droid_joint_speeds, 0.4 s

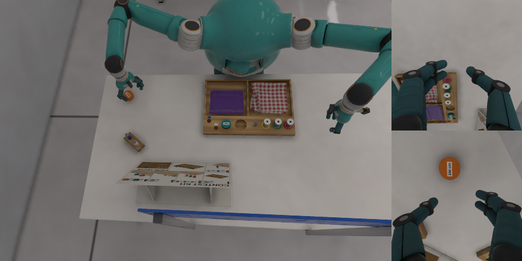R joints 128 144 -101 124 -81 91 47, 265 -525 88, 0 1 -100, -76 65 1, 71, tips 0 -45 145, 12 43 147, -12 43 146. L joints 118 98 -72 111 -71 97 38, 450 341 174, 0 0 -100, 100 -8 0, 36, tips 0 27 146, 12 -26 147, -12 -27 146. Torso joints 368. Base. Camera 884 -85 1216, -35 -10 -93, -5 99 -9

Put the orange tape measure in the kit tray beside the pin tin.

[-0.13, 0.09, -0.13, -0.26, -0.07, -0.18, -0.23, 0.43, 0.000, 0.000, 0.000, 0.000, 0.000, 0.000, 0.000, 0.000, 0.000, -0.01, 0.00, 0.00, 0.00, 0.00, -0.01, 0.00, 0.71, 0.000, 0.000, 0.000, 0.000, 0.000, 0.000, 0.000, 0.000, 0.000, 0.002, 0.000, 0.000, 0.000]
